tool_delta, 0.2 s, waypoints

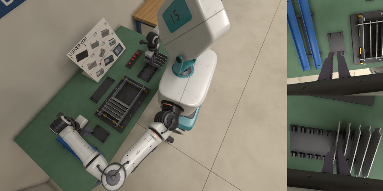R 9 886 666, 0 100 0, 54 0 84, 8. L -384 775 94, 0 100 0, 54 0 84, 13. Base. Camera 929, -7 92 38, 100 7 0

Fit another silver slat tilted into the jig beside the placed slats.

R500500500500500500492 B500500500
